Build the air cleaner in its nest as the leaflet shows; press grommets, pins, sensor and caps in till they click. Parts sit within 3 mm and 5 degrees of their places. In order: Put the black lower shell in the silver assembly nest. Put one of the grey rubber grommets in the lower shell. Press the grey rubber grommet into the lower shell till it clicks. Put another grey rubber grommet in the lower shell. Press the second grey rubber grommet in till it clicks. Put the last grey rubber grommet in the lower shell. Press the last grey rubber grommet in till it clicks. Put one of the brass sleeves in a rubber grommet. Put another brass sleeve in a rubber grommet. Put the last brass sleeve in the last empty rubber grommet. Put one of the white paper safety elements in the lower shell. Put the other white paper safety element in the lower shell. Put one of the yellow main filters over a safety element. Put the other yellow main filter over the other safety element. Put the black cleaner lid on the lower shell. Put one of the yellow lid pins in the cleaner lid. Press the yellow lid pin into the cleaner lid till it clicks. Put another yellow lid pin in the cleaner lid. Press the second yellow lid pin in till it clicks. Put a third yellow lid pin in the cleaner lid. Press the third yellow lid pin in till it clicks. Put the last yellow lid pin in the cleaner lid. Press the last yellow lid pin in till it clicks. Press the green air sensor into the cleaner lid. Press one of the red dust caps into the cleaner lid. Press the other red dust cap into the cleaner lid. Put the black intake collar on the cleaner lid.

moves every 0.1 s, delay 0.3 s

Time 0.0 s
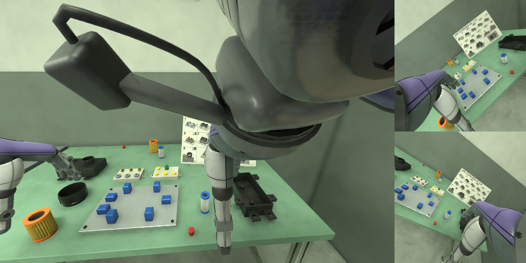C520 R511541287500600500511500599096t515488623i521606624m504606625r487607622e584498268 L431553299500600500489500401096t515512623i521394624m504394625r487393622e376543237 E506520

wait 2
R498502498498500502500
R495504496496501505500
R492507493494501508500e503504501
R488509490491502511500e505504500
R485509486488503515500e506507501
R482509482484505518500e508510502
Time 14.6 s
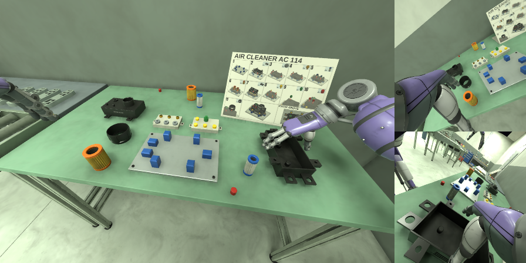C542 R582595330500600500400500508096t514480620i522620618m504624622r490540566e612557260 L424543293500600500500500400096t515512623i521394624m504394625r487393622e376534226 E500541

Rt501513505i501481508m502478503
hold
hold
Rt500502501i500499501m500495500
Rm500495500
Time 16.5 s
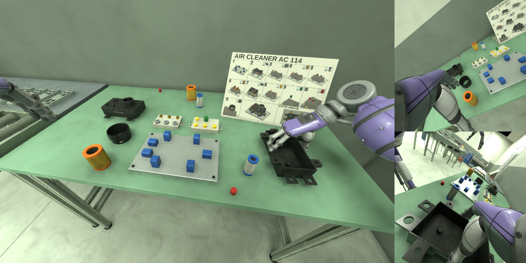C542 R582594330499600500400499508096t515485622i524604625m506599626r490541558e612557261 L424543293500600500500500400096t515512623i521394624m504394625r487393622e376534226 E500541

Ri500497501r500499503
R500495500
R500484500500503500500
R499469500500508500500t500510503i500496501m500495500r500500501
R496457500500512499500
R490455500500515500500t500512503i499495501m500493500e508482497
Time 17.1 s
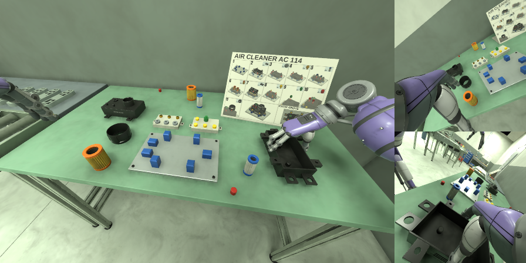C542 R582593330499600500400499509096t515486622i524604625m506601625r490541561e612556260 L424543293500600500500500400096t515512623i521394624m504394625r487393622e376534226 E500541

R482460500500517500500t500514504r500500499e506486497
R472469500500517500500t500516504e502492500
R461477501500517500500
R455485501500517501500t501518505i500495502m500493501r500500499
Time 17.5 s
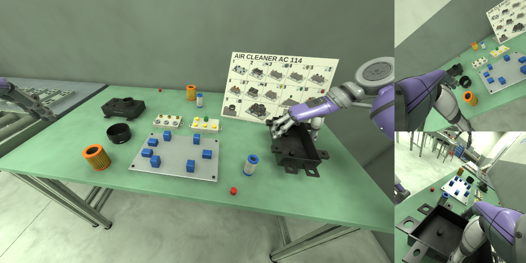C542 R579576331500600500404500528096t514486622i524603625m506600625r490541562e615550259 L424543293500600500500500400096t515512623i521394624m504394625r487393622e376534226 E500541

R453491501500518501500t501519505i500494502m500492501r500501499
R454494501500518500500t501520505i500493502m500491500
R453495501501518500500i499491502m500488500r500501499
R453495501501518501500t500521505r500500499
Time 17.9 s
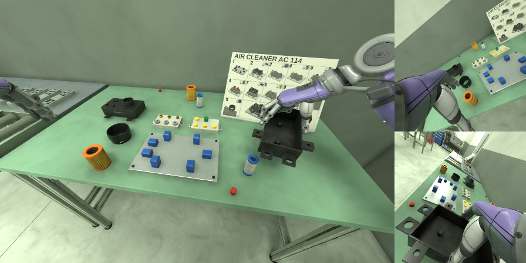C542 R562567331500600500414500551096t515487623i524603625m506600626r490541560e613550262 L424543293500600500500500400096t515512623i521394624m504394625r487393622e376534226 E500541

R453495501500518501500t500522505i499490503m500487500
R454495501500518501500
R453495501500518500500t499524505i500489503m500485500r500500499
R453495501500517500500
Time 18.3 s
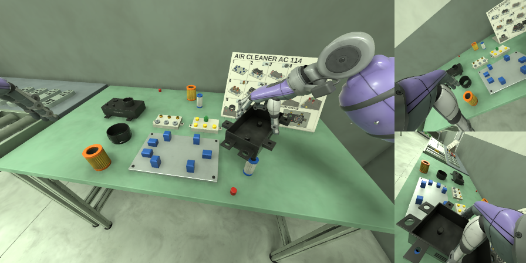C542 R542565332500600500431500572096t515488623i523603625m506601626r490542559e606551271 L424543293500600500500500400096t515512623i521394624m504394625r487393622e376534226 E500541

R453495501501517500500t499526505i500487503m500484500r500501498e463494528
R453495501501518501500t500528505e460492527
R454495501501518501500t500529505i499486503m500483500
R453496501500518500500
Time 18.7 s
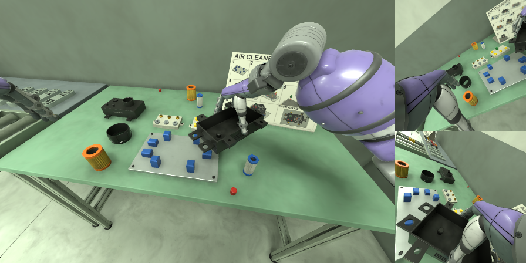C542 R522564332500600500452501588096t515488623i524604625m506601626r490542558e591550284 L424543293500600500500500400096t515512623i521394624m504394625r487393622e376534226 E500541

R452497501500517500500t500530504m500482499r500500499
R454504501500517500500e454484515
R461514500501518500500e464481510
R472523500501517500500e472485506
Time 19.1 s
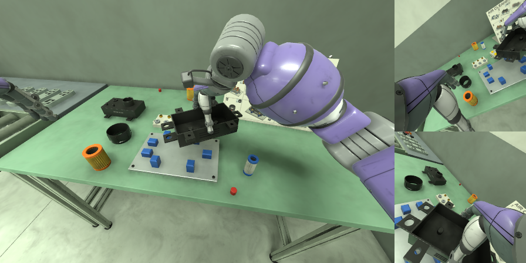C542 R501562333500600500477500597096t514488623i524603625m507601626r490543557e570546294 L424543293500600500500500400096t515512623i521394624m504394625r487393622e376534226 E500541

R482532501500516501500e481492503
R491533501500513501500e489497501
R496528500500510500500e494500500
R499517500500505500500t501529504m499482500e497502500
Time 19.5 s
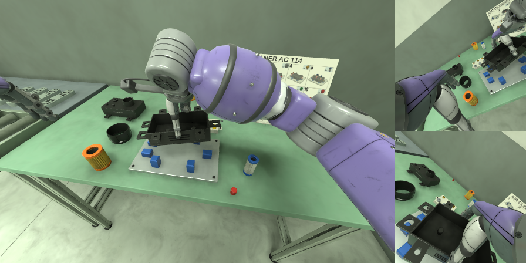C542 R486570333501600500503500600096t514489623i524603625m507601625r490543556e557540297 L424543293500600500500500400096t515512623i521394624m504394625r487393622e376534226 E500541

R500507500
hold
hold
hold
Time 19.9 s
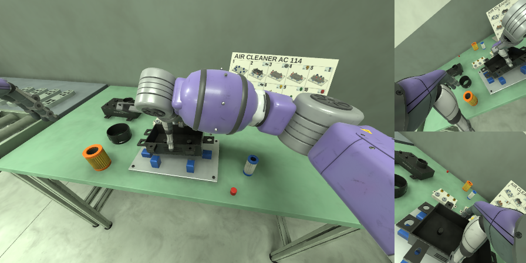C542 R484580333500600500515500599096t514489623i524603625m506600625r490543556e555541297 L424544293500600500500500400096t515512623i521394624m504394625r487393622e376534226 E500541

hold
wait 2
R500499499501501502500
R500500498502501504500
R500500498502500504500
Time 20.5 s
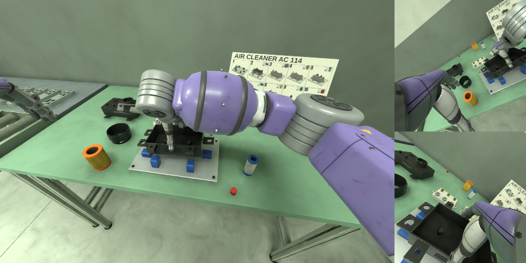C542 R484580333500600500515500599096t514489623i523603625m506600625r490543556e555541297 L424543293500600500500500400096t515512623i521394624m504394625r487393622e376534226 E500541

R500500499501500503500
hold
R500501500
R500508499
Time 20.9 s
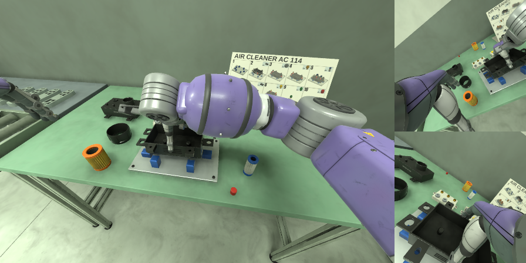C542 R484580333495600502516499599096t514489623i523603625m506600625r490543556e557542296 L424543293500600500500500400096t515512623i521394624m504394625r487393622e376534226 E500541

R500515499
R500519500
R500518500
R501514500
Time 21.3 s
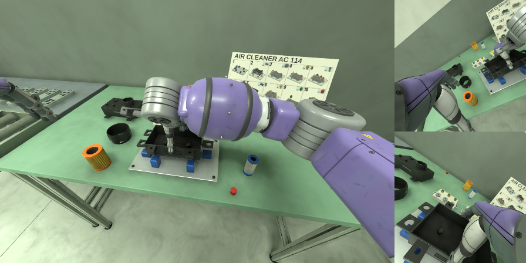C542 R484584332495600502516499599096t515489623i523603625m506601625r490543556e557545296 L424543293500600500500500400096t515512623i521394624m504394625r487393622e376534226 E500541

R500510500
R500505500
hold
Rt500528504m500481500
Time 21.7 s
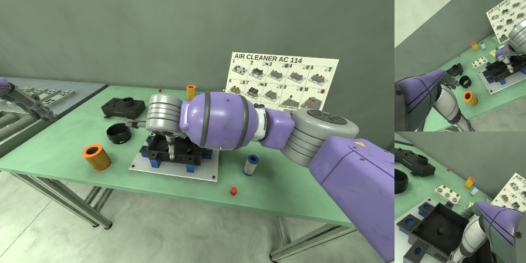C542 R484591332495600502516499599096t515489623i523603625m506601625r490543556e558548295 L424543293500600500500500400096t515512623i521394624m504394625r487393622e376534226 E500541

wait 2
R500500500t500514503i500493502m500491500
Rt500501500i499500500m499500500
Rt500499500i500501500m500501500
Rt500499500i500501500m500502500
Rt500499500i500501500m500502500
Rt500499500i500501500m500503500
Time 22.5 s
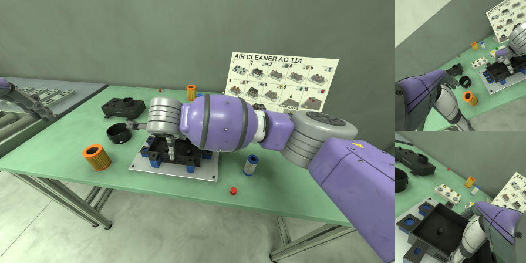C542 R484591332495600502516499599096t514486622i523605624m506602625r490543556e558549295 L424543293500600500500500400096t515512623i521394624m504394625r487393622e376534226 E500541

Rt500499499
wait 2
Rt500501501
hold
Rt501501501i500501500 Lm500501500
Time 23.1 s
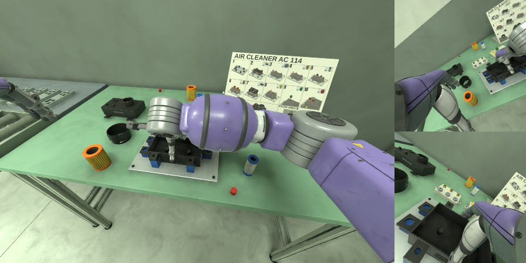C542 R484591332495600502516499599096t514484621i523606624m506605625r490543556e558549295 L424543293500600500500500400096t515512623i521394624m504394625r487393622e376534226 E500541

Li498500500m500515500r500508501
Li496500500m500547485r500538496
Li495500500m501555465r502563471
Lm502541453r502553450
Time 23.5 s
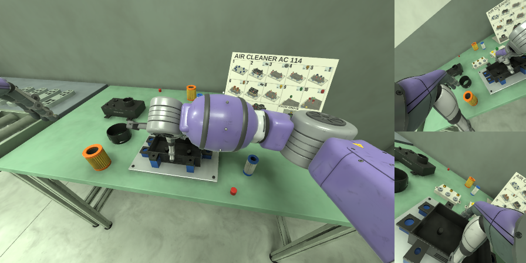C542 R484591332495600502516499599096t515485622i523606624m506605625r490543556e558549295 L424543293500600500500500400096t515512623i521394624m504395625r487393622e376534226 E500541

Li498500500m502517465r503527454
Lm501505483r501505473
Lr500500491
Lr500499496
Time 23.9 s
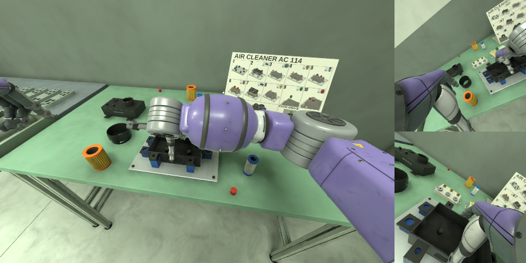C542 R484591332495600502516499599096t515485622i523606624m506605625r490543556e558549295 L424543293500600500500500400072t515512623i516396624m505454584r489459583e376534226 E500541

R500495500 L497504503500501500500t500495501i500505501m500500499
R500485500e500490502 L491512509500504500500t500489501i500511501
R503475499m500501500r500499503e503483503 L484522516500507500500t500488501i500512501
R509469498500498500500t500501500r500499505 L478530522500509500500t500489499i500513495
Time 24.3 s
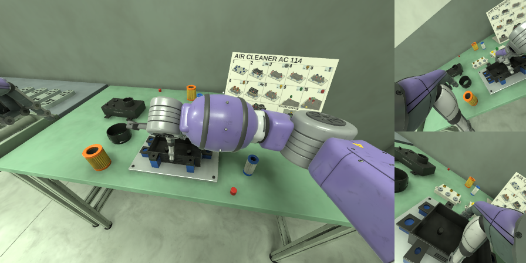C542 R484591332495600502516499599096t515485622i523606624m506605625r490543556e558548295 L424543293500600500499500400071t515512623i515395624m506457575r490460567e376535226 E500541

R522470495500496500500t500502501r500499505 L475534526500511500500t500490494i500513487
R537477492500494499500r500499506 L474535527500511500500t500488486i500513483
R548483490500493499500t500502501r500499505 L473536528501511501500t501489484i501510488
R551487490499492499500e554493483 L474535527501511501500t501490488i501509495
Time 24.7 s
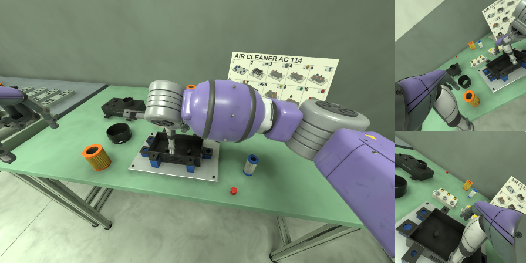C542 R487580332495600503514498599096t515485622i523606624m506606625r490542560e563541296 L416554301501600500488500401048t515497624i516412623m506456574r490460567e377547226 E500541

R551488490499491499500e556492477 L474535527500511500500t500495494i500503499
R551487489499491499500r500500501 L475534526501511500500t500497498i501503500
R551488489499492499500 L480529521501508501500t500496500i500501500
R552488489499492499500 L487524513501505501500t500496499i501505498m500500499r500500499
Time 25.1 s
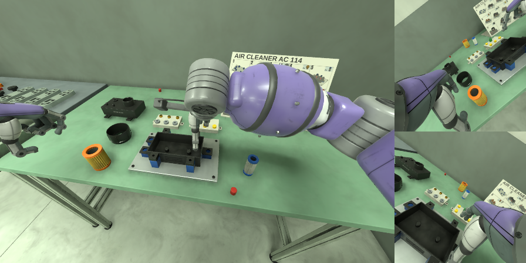C542 R507572328495600502503498600096t515488623i523606624m506606625r490541565e586538288 L405569313500600499471499404027t516483607i516427608m506456574r490460567e378551226 E500541

R552487489499492499500 L496509507501503500500t500499500i500501500m500500501
R552487489499492499500 L503491505t500499499i500503499m500501500
R550488490499492499500e537490454 L511483510t501494499i501506498m500500498r500500498
R546489490499492499500 L522490518500501500500t500499500i500499500m500500499r500500501
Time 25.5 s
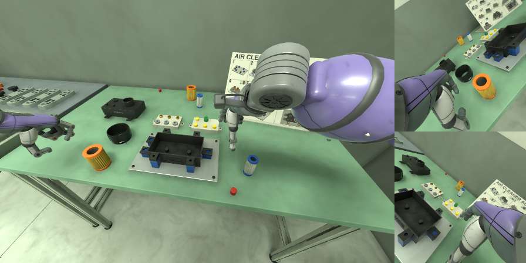C542 R530567323496600501490498599096t515488623i523606624m506606625r490541566e607537273 L398582321500600500461500408021t516479606i517430607m506456574r490460566e378551229 E500541

R543489491499493499500 L530498524500502500500m500500501r500500501
R546489491500492499500 L536503529501503500500t500502501
R550488490500492499500 L540506532501503500500
R551488490499492499500 L540506532501503500500
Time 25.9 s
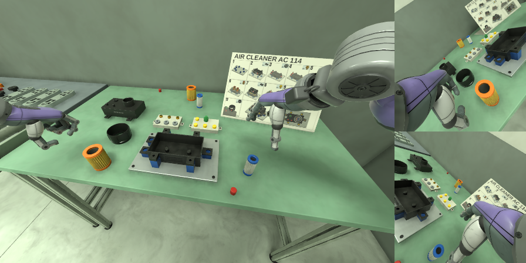C542 R550562318498600501478499598096t515488623i523606624m506606625r490541566e620534254 L404577326500600500459500409017t517476606i517432606m506457573r490460565e380553239 E500541

R551487490499492499500 L540507533501503500500
R549488490500492499500 L540508532500503500500
R545490490500492499500 L541508532501503500500
R531499493499494500500 L540507532501503500500
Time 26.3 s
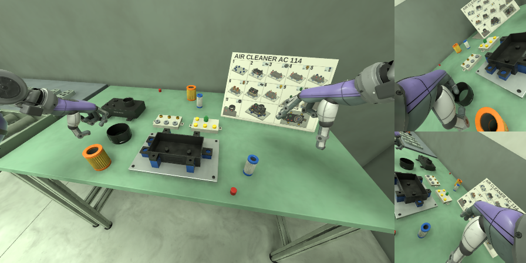C542 R572556314499600500467500594096t515488623i523606624m506606625r490541566e627531234 L421579340501600501455501411019t517478606i517429607m506457575r490460566e391561256 E500541

R518505496499497500500 L541507533501503500500
R508506500 L540507532501503500500
R502502500 L539508532501503500500
L539508532501503500500
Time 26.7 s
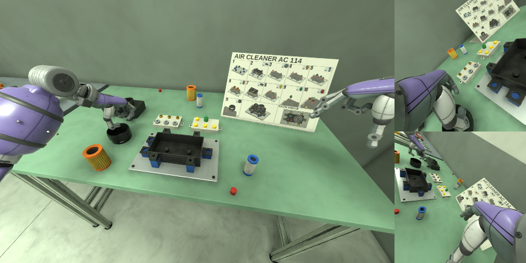C542 R589554310499600500457500590096t515488623i523606624m506606625r490541566e628530224 L439582354501600500451501413019t517478606i517429607m506457575r490460566e405564272 E500541

L539510531501503499500
L534518528
L525526521501501500500
L514527512501501500500
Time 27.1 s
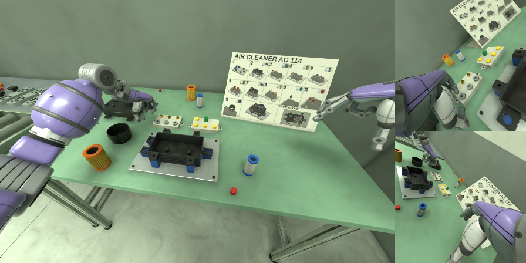C542 R590555310500600500457500590096t515488623i523606624m506606625r490541566e628530224 L456586368501600501446501416019t517478606i517429607m506457575r490460566e421562284 E500541

R500500500 L505522505501501500500
L500513501
hold
hold
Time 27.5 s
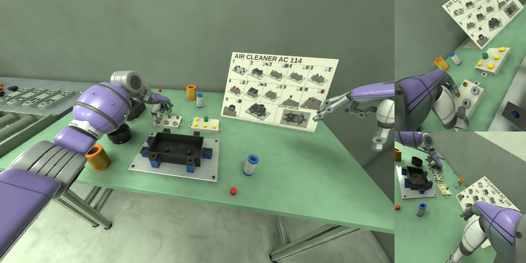C542 R590555310500600500457500590096t515488623i523606624m506606625r490541566e628530224 L466595376501600501445501417019t517478606i517429607m506457575r490460566e429563287 E500541

hold
hold
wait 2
L500505501
L501510501
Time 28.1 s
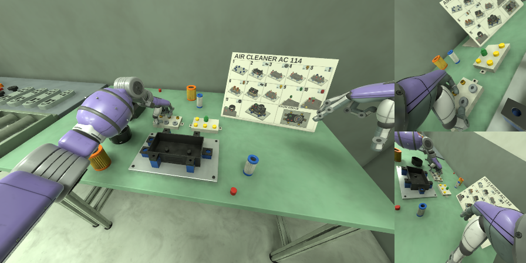C542 R590555310500600500457500590096t515488623i523606624m506606625r490541566e628530224 L466597376501600502444502417019t517478606i517429607m506457575r490460566e429564287 E500541

L501512501
L500511500
L500506500
hold
hold
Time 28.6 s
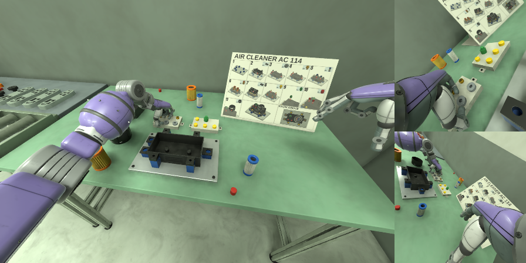C542 R590555310500600500457500590096t515488623i523606624m506606625r490541566e628530224 L466601376501600501444502417019t517478606i517429607m506457575r490460566e430565287 E500541

Lt501495500i501504500
hold
Li500504500
Lt500498500i500504500
Li500504500
